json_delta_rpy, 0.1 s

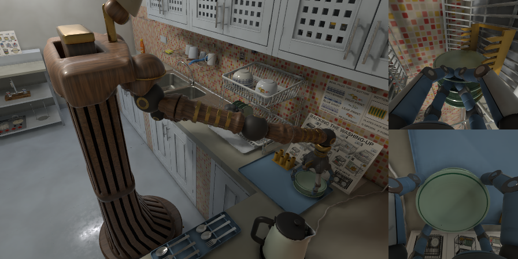R 784 -656 64, 0 0 -100, 69 73 0, 154, tips 0 -86 179, 86 -1 179, 0 87 179, -87 0 179. L 839 -6 159, 94 18 -30, -11 -67 -73, 9, tips 0 16 178, 13 3 179, -2 -13 180, -13 0 180. Base. Camera -224 -1110 980, 44 72 -54, 85 -52 0

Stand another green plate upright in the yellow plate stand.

{"right": {"position": {"x": -3.8, "y": 8.8, "z": 14.5}, "rotation": {"roll": 1.6, "pitch": -0.9, "yaw": 0.5}, "grip": 0.71}, "left": {"position": {"x": -0.8, "y": -0.9, "z": 0.1}, "grip": 0.07, "thumb": {"thumb_x": 0.0, "thumb_y": 1.0, "thumb_z": 0.0}, "index": {"index_x": 1.0, "index_y": 0.1, "index_z": 0.0}, "middle": {"middle_x": 0.2, "middle_y": -1.4, "middle_z": -0.3}, "ring": {"ring_x": -1.4, "ring_y": -0.1, "ring_z": -0.2}}}
